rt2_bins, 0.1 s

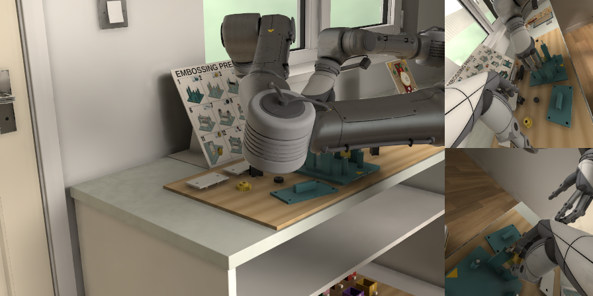R 557 73 892, 3 -4 -100, -13 99 -4, 14, tips 16 35 134, 25 67 135, 7 65 135, -11 60 132. L 563 282 960, 0 0 -100, -50 87 0, 104, tips 9 10 133, 25 -112 135, 6 -113 135, -11 -113 131. Base. Camera -283 1229 1281, 69 -67 -29, -70 -71 -3

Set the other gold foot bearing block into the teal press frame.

0 128 128 121 127 129 127 255 128 128 128 128 128 128 128 128 128 128 128 128 128 128 128 128 128 128 0 128 128 128 128 128 128 128 128 128 128 128 128 128 128 128
